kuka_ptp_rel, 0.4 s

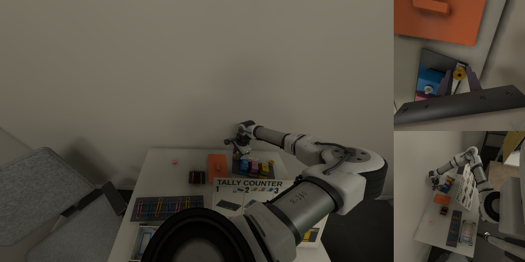R joints 69 101 -118 97 -81 61 -88, 705 -225 43, 0 1 -100, 93 36 1, 32. Torso joints 681. Base. Camera 251 2 695, 71 2 -71, 2 -100 0

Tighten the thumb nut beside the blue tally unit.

GRIP(22.1)
